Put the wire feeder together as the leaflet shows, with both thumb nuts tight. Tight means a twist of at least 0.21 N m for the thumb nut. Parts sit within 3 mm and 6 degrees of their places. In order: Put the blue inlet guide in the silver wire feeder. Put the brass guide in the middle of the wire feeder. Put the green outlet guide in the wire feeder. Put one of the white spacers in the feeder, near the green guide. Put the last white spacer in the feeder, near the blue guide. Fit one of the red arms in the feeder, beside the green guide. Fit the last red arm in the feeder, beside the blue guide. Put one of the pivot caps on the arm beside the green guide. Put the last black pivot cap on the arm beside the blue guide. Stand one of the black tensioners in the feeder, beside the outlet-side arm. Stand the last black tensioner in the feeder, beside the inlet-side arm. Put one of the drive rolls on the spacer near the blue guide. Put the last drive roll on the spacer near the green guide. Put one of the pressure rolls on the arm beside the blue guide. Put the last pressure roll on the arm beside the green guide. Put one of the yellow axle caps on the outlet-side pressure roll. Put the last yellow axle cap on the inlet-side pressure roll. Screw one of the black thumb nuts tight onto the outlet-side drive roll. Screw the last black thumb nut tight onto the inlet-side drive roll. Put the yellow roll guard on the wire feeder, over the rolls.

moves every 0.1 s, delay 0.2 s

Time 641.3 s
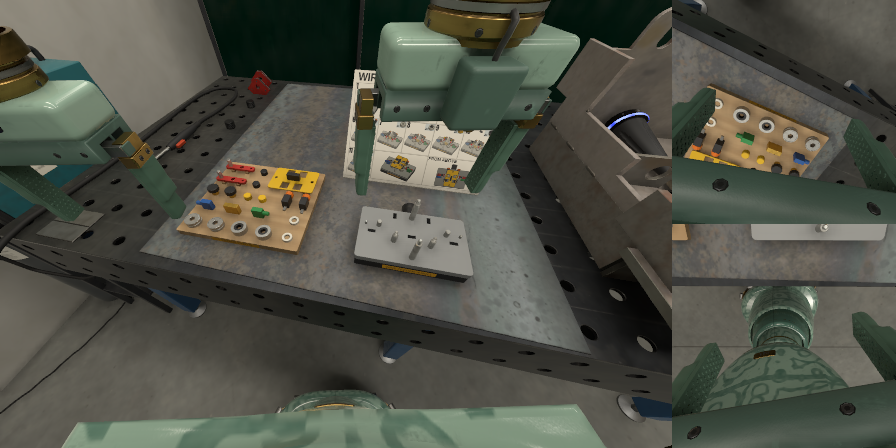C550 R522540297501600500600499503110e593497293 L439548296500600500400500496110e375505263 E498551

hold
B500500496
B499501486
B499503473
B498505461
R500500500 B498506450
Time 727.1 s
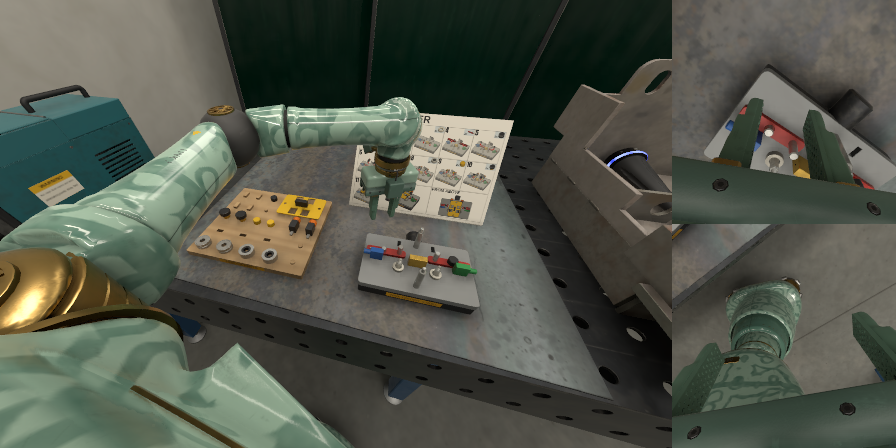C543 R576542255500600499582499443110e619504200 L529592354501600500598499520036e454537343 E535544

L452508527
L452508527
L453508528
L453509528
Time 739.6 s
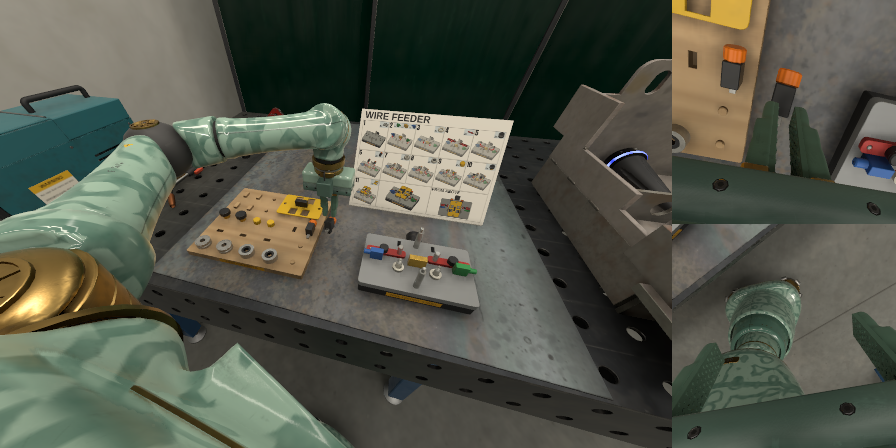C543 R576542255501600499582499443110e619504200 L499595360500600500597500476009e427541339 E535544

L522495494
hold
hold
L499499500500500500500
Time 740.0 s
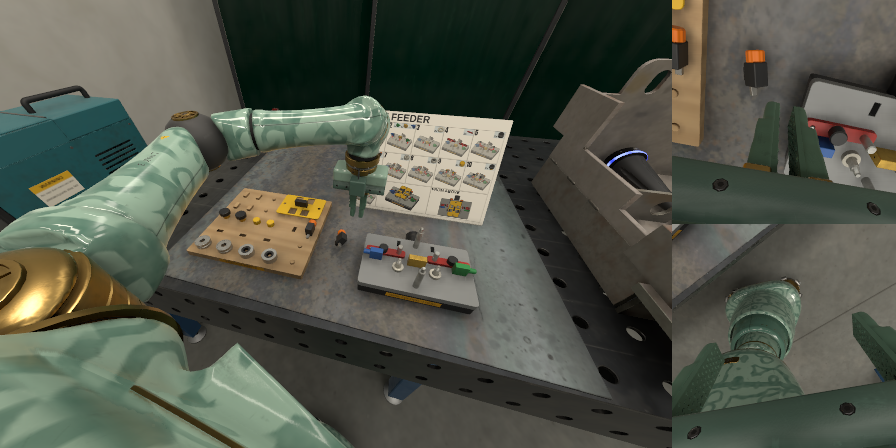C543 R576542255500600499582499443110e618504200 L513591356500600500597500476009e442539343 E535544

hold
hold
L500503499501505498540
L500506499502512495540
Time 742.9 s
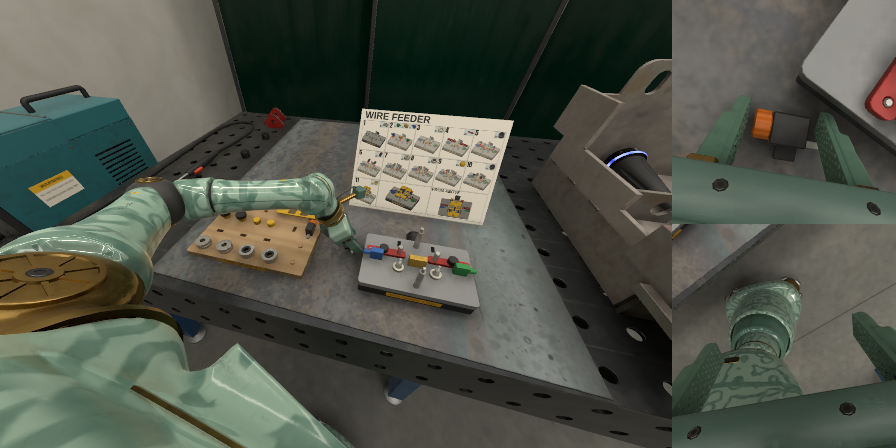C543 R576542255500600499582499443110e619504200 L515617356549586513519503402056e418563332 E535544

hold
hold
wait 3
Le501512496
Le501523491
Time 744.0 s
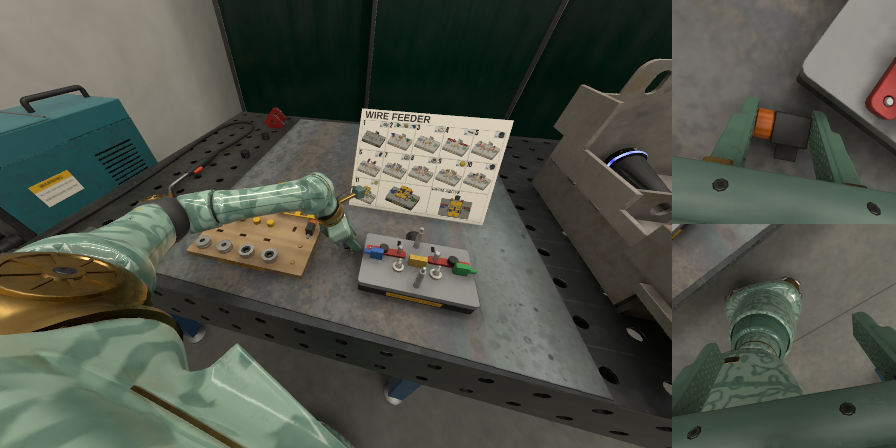C543 R576541255500600499582499443110e619504200 L515617356549586512519503402043e418570329 E535544

Le511530485
L501500500e514531483
L501499500501500501500e518530482
Le521530480
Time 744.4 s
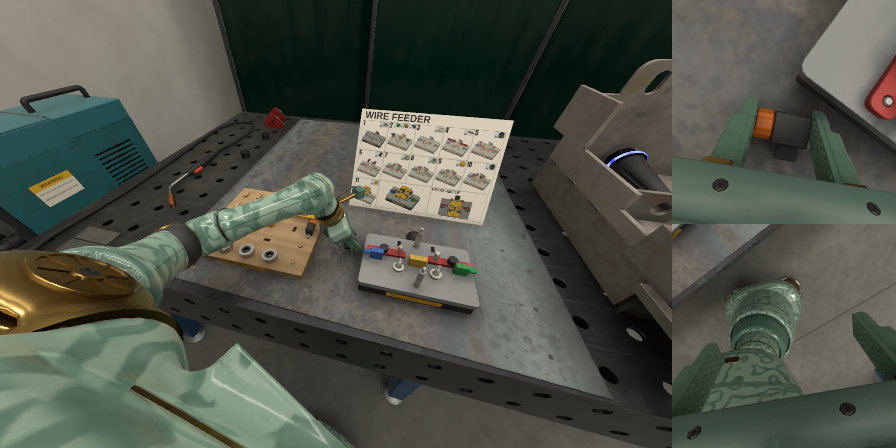C543 R576542255500600499582499443110e619504200 L515617356549586512519503402043e421583323 E535544

Le524529479
Le527528478
L501498499e525521482
L501493499e514509493
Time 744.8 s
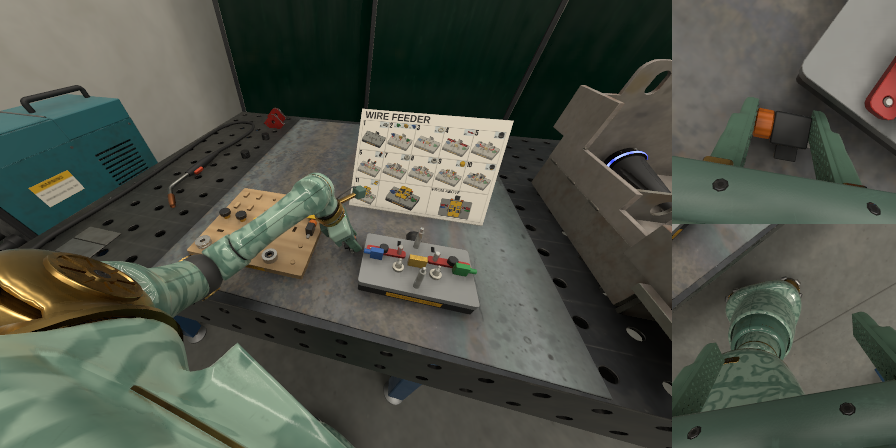C543 R576542255500600499582499443110e619504200 L515617356549586513519504402043e430596314 E535544

L500488500e504498503
L500482500e500493509
L498479496500502499500e496491510
L493482486500506499500e488493506
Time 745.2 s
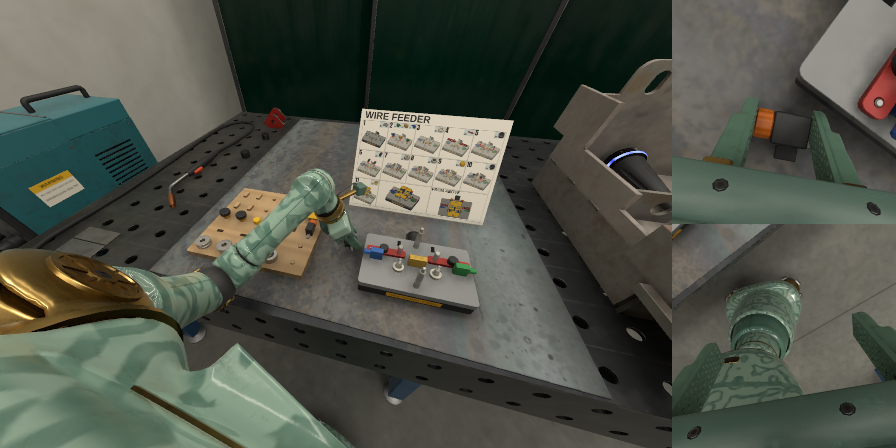C543 R576542255500600499582499443110e619504200 L515615356548587513519504402043e437601310 E535544

L487489475500510499500e480497498
L481500464499514498500e472502486
L478507459499517497500e469506477
L478508460500517497500e471506473
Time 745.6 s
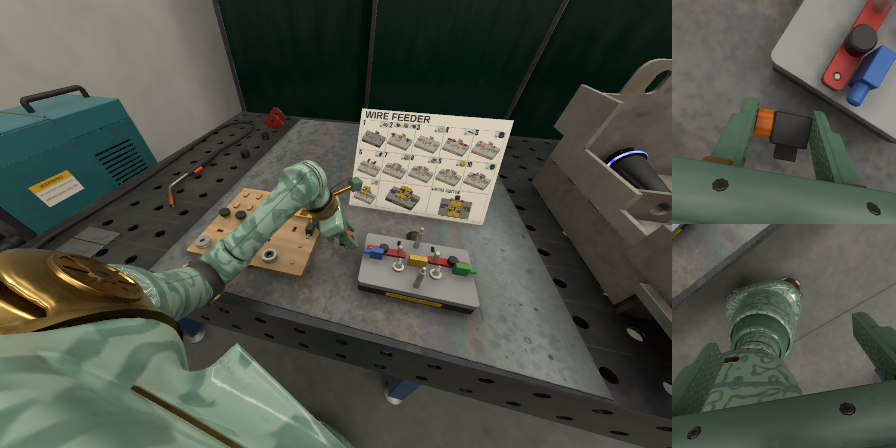C543 R576542255500600499582499443110e619504200 L510608348551586508509504400043e431598312 E535544

L480508461500516497500e494520460
L481508461499516496500e530539441
L481509463500515496500e541537437
L484508471501511497500e527520455
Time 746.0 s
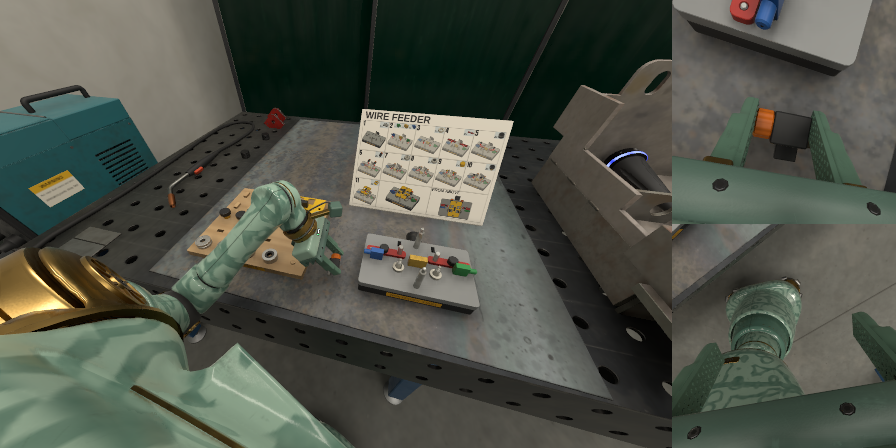C543 R576542255500600499582499443110e619504200 L502611333555583497488505401043e423603298 E535544

L489505480500508498500e512508474
L494503489e504503488
L498501496500502500500
hold
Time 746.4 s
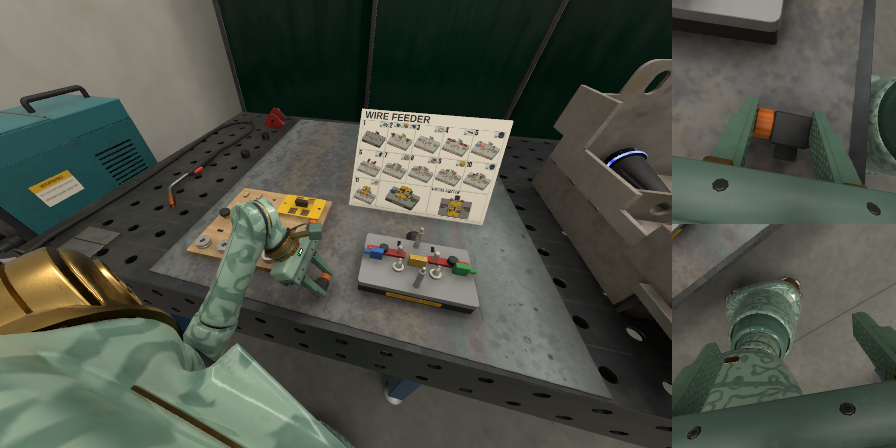C543 R576542255500600499582499443110e619504200 L495614320559580488471507405043e435614277 E535544

L500500500
hold
hold
L500501500502499506500
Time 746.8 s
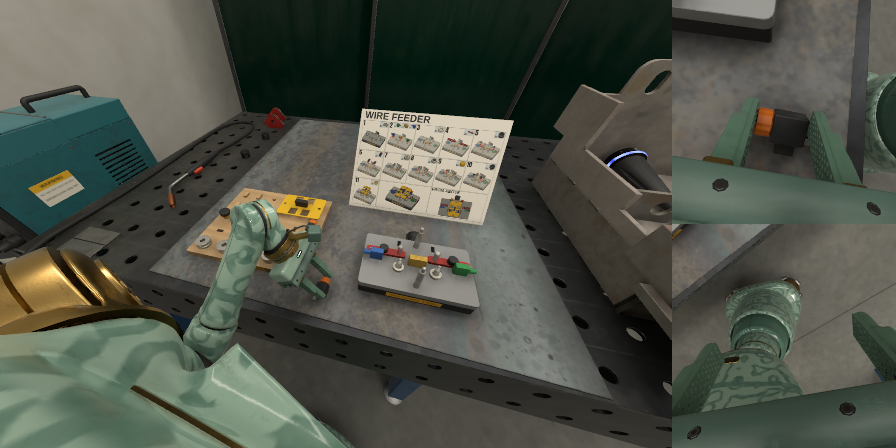C543 R576542255500600499582499443110e619504200 L495614319559580487470507405043e435614276 E535544

L501502499504499512500
L501501499505499515500
L501501500505499516500e478483538
L501501500505499515500e478478543
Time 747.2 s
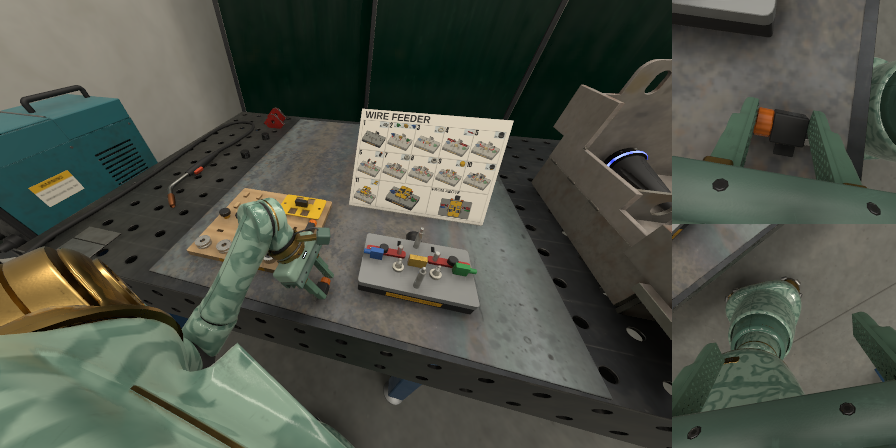C543 R576542255500600499582499443110e619504200 L495615319549587491470507405043e432613280 E535544

L500502500504499514500e482476542
L499502500503499509500
L499503500502499504500e494491513
L500504499501500502500
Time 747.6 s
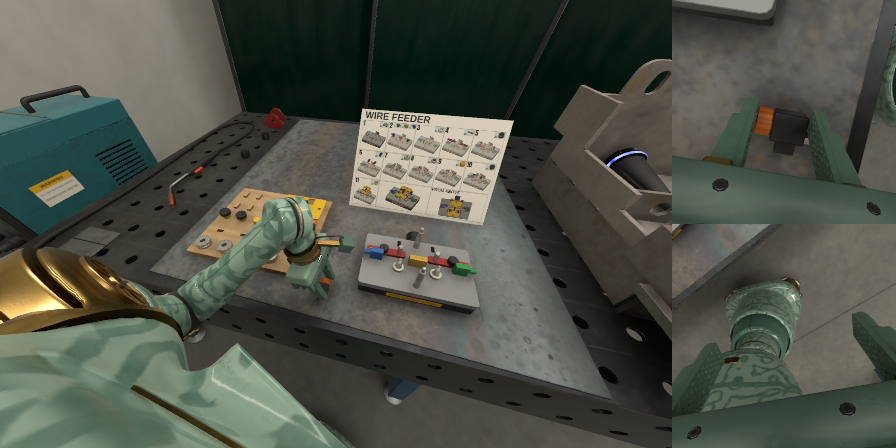C543 R576542255501600499582499443110e619504200 L495616319528596498470507405043e424604298 E535544

L500506499
Le499502495
hold
hold
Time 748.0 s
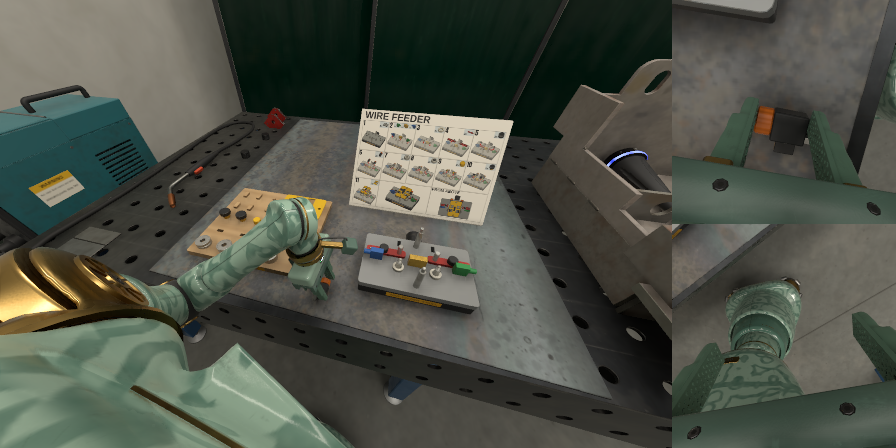C543 R576542255500600499582499443110e619504200 L495616320526597500470508405043e422601303 E535544

L500506499
L500505499
L500503499
L500501499499500500513
hold
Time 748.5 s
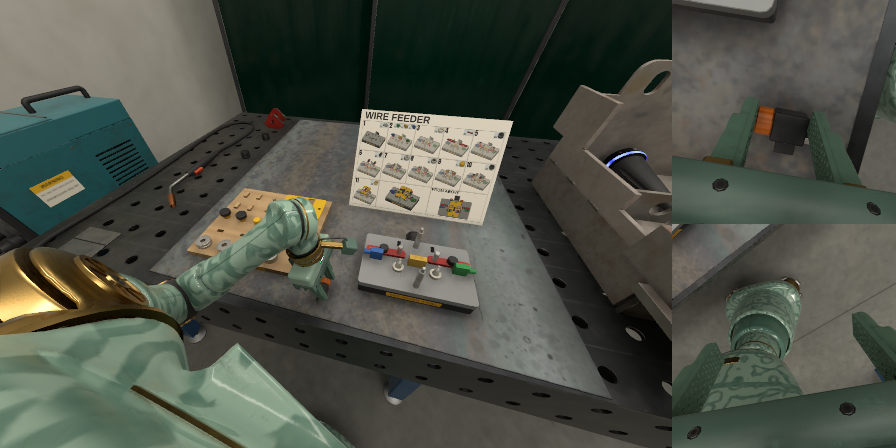C543 R576542255500600499582499443110e619504200 L495616320526597500470508405043e422601303 E535544

hold
hold
L500499500
hold
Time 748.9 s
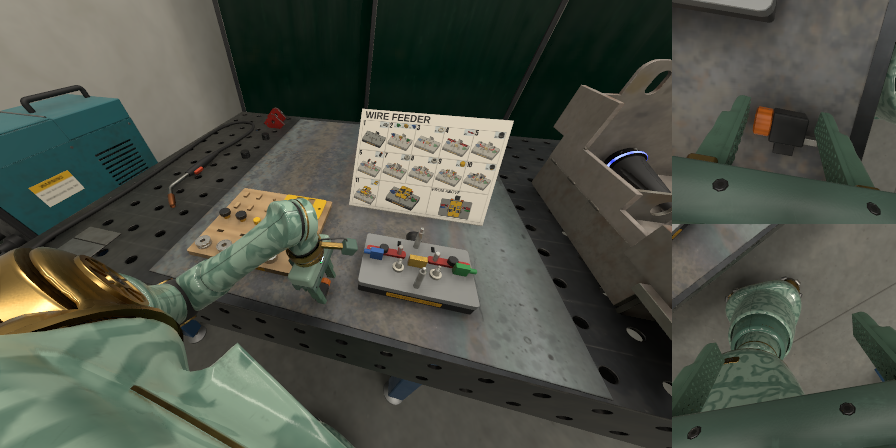C543 R576542255500600499582499443110e619504200 L495617319525597499470507405056e422601303 E535544

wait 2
L500490500500499500500
L500482500500496501500
L499486500498484504500e493470535
L499492500496472507500e496467536
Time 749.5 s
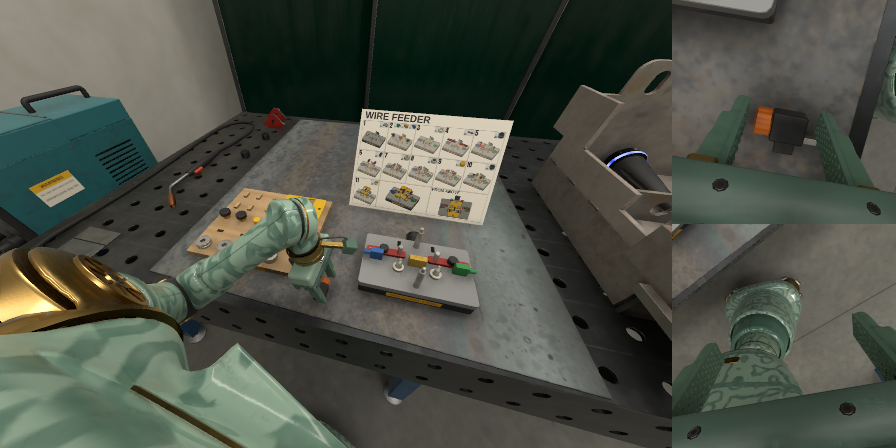C543 R576542255500600499582499443110e619504200 L495615319526597499471507405056e421599305 E535544

L499496501496466508500e503470531
L499498500497464508500e508474526
L499499500498463508500
L499499501500463507500
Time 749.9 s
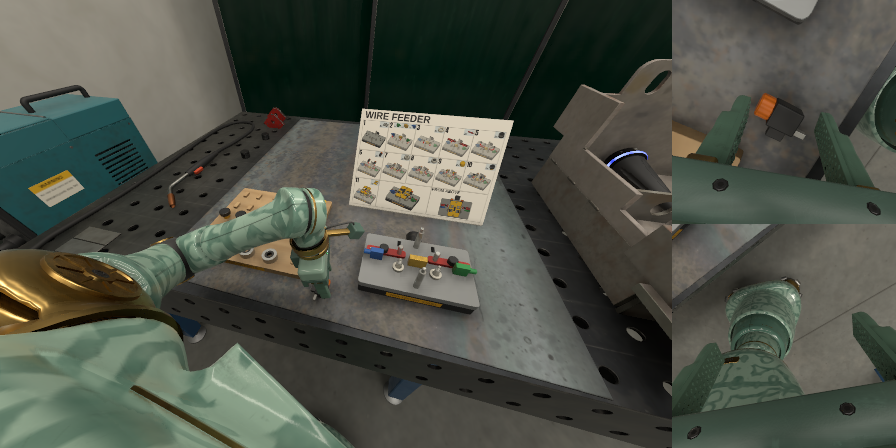C543 R576542255501600499582499443110e619504200 L495611319516599503506502400056e420586319 E535544

L499499500502463507500
L499499500503463507500
L499498500504463506500e517480516
L499498500505463506500
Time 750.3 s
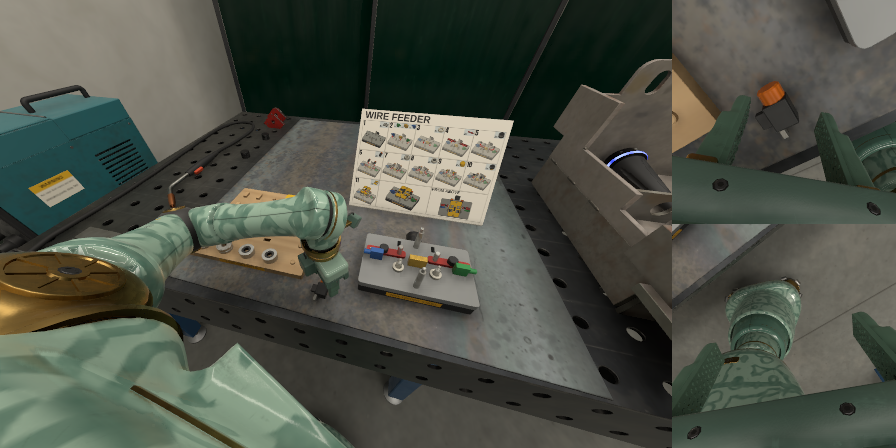C543 R576542255501600499582499443110e619504200 L495610320501600507558506419056e426575329 E535544

L499498500507463505500
L499498500508464505500
L500498500509464505500
L500498500511464504500e522479509
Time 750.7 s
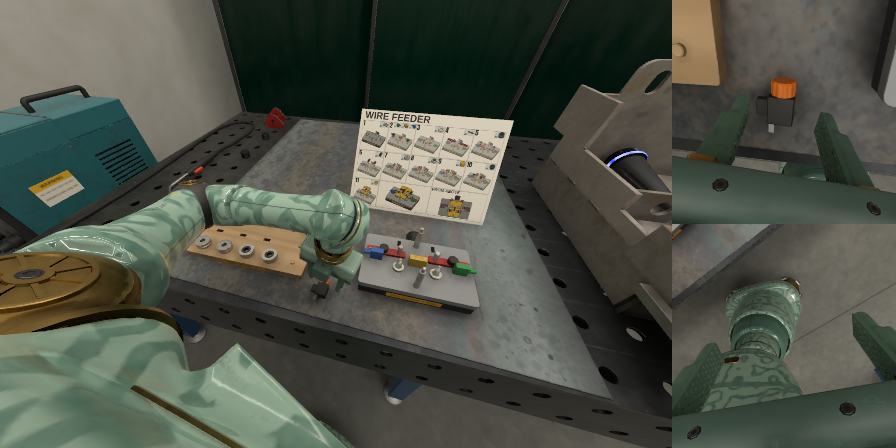C543 R576542255501600499582499443110e619504200 L494610320486598512591518463056e434565336 E535544

L499498500513465504500
L499498499514465504500
L500498500515465503500
L500498500516466503500e523479504
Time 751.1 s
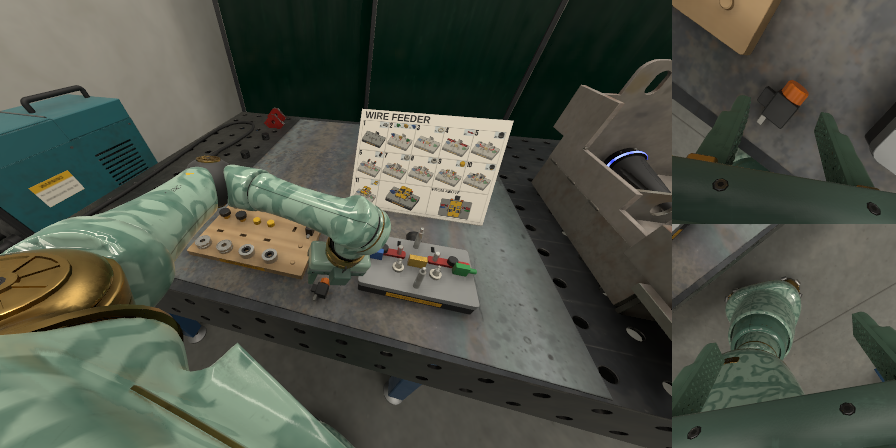C543 R576542255501600499582499443110e619504200 L494610320471594516595526519056e443555341 E535544

L499498500517467503500
L499499500519468502500
L500501500520470502500
L500503499519472501500e524487497
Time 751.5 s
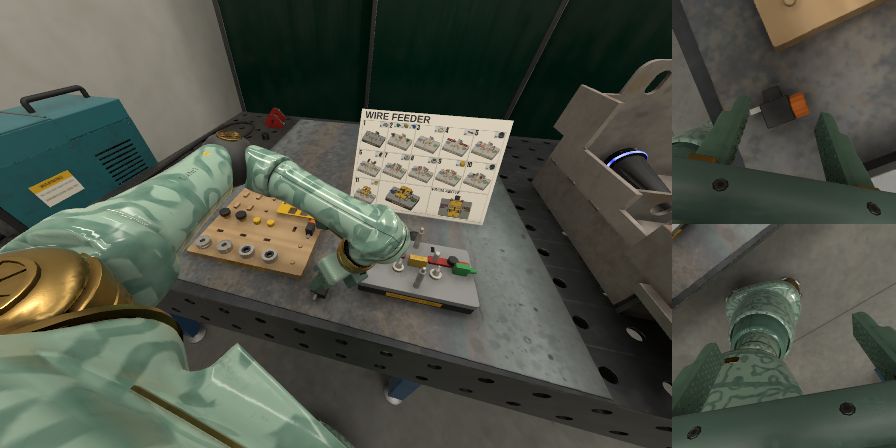C543 R576542255501600499582499443110e619504200 L494609320458589519574521564056e454545342 E535544

L500503499514479501500
L499503500510487501500
L499502500505493500500
hold
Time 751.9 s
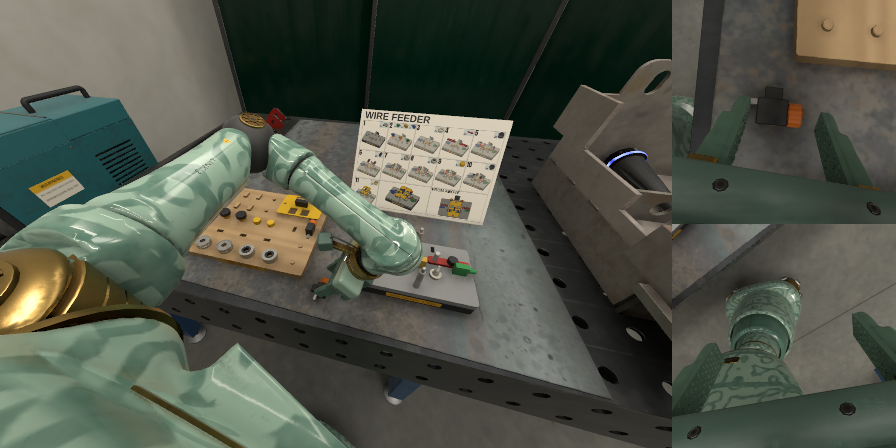C543 R576542255500600499582499443110e619504200 L493610320446581523535497594056e465539341 E535544

hold
L499506499500499500500
L498512499
L499515499500499500500
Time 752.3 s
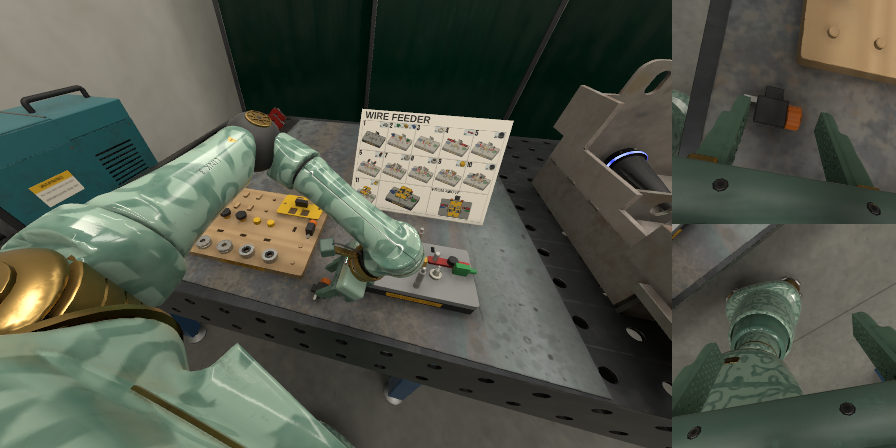C543 R576542255500600499582499443110e619504200 L493611320444580523529493595056e466538341 E535544

L500514499
L500508500
hold
hold
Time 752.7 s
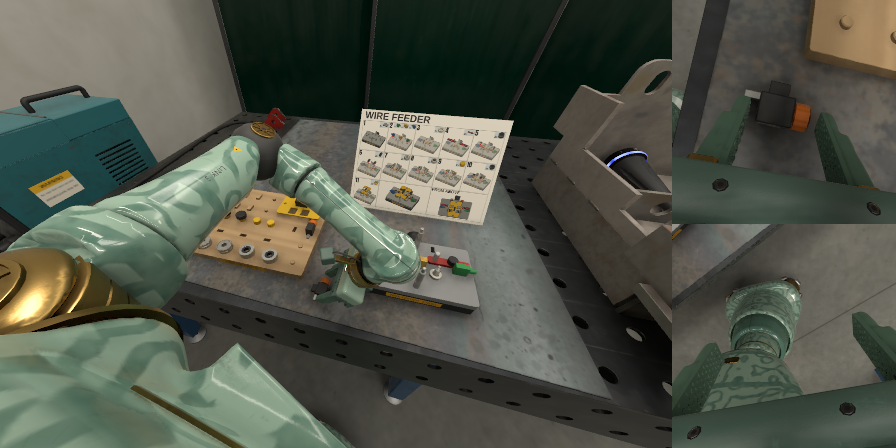C543 R576542255500600499582499443110e619504200 L493617320443580522528493596056e467543341 E535544

L500500499500500500478
hold
hold
hold
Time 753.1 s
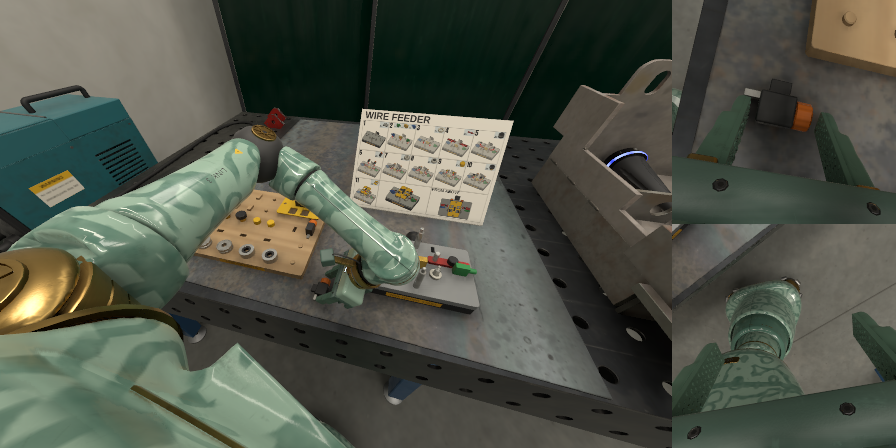C543 R576542255500600499582499443110e619504200 L493618320444580522528493596050e467543341 E535544

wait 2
L499487500
L501474501499500498500e494482502
L510470503498500493500e490483502
L520472506496500488500e484488503
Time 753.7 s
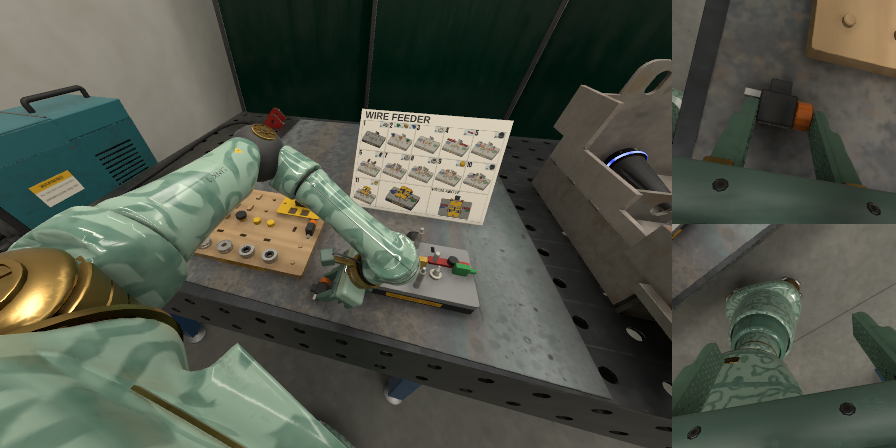C543 R576542255500600499582499443110e619504200 L493616320444580522528493596043e466541341 E535544

L533475511494500480500
L544478516492500472500
L549478518491501469500
L551478518491501468500
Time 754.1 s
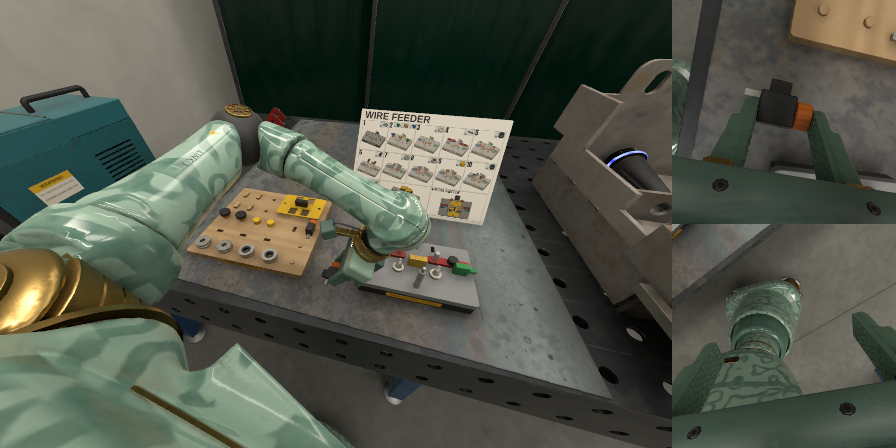C543 R576542255500600499582499443110e619504200 L502603323460590517526494596043e459536342 E535544

L553479518491500467500
L554480518490500466500
L554480518490500466500
L553479518491500465500
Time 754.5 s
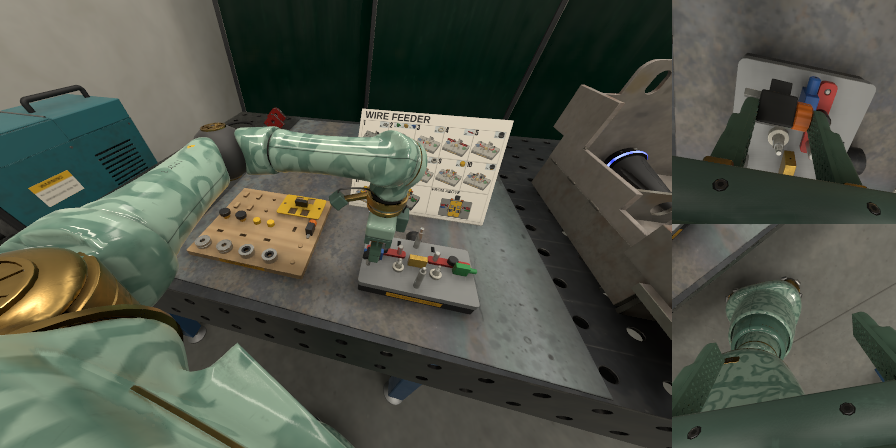C543 R576542255500600499582499443110e619504200 L525593330506600503525496597043e450545343 E535544

L553481518491500465500
L550488517491500467500
L539509514493500474500
L527528510495500481500
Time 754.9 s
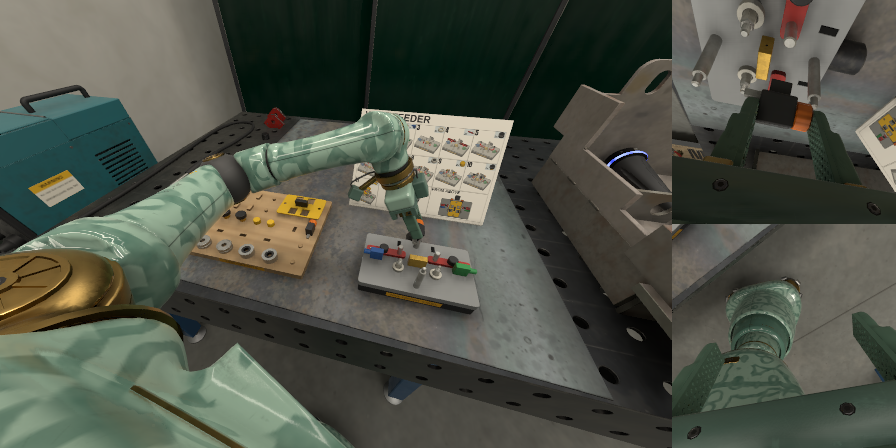C543 R576541255500600499582499443110e619504200 L548584338553584488524499597043e449557340 E535544

L518529506497500487500
L511521504498499492500
L506511501499499496500
hold
